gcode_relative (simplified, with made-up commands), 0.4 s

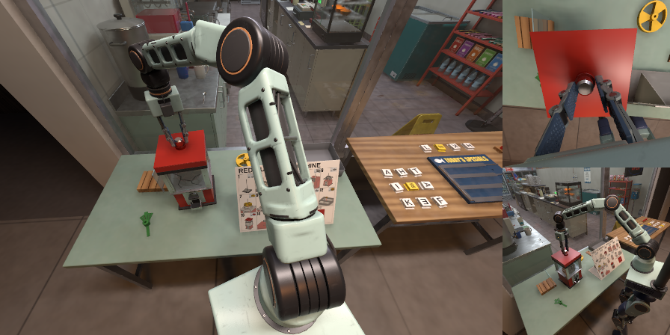R 603 134 356, 0 0 -100, 3 -100 0, 36. Base. Camera -8 104 823, 60 -26 -75, -40 -92 0

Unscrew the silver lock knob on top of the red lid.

G91 G1 X0.8 Y0.3 Z-0.1 A0.0 B0.0 C-48.1 S35.8
